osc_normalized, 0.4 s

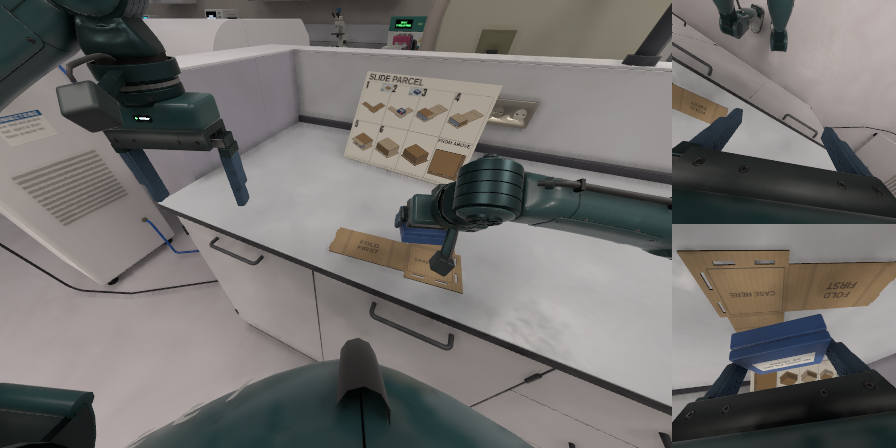R 461 -147 995, 61 -1 -79, 2 100 0, 97. L 355 218 1123, 0 0 -100, 0 100 0, 110. Base. Camera 112 7 1303, 73 6 -68, 8 -100 0

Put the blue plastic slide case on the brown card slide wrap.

[0.000, 0.000, 0.000, 0.000, 0.000, 0.000, -0.65, 0.000, 0.000, 0.000, 0.000, 0.000, 0.000, -1.00, 0.021, 0.263, -0.294]
